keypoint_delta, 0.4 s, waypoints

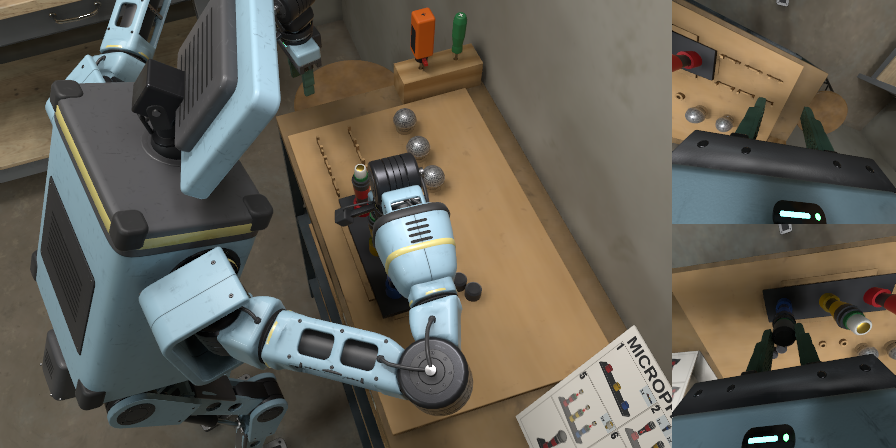R 32 1122 695, 0 100 -1, -40 1 92, 30. L -137 1082 1082, 0 100 0, -47 0 88, 50. Base. Camera 1291, -5 83 56, 100 6 0

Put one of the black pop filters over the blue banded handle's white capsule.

R500500501508499481492500515 L500499500 B500500500
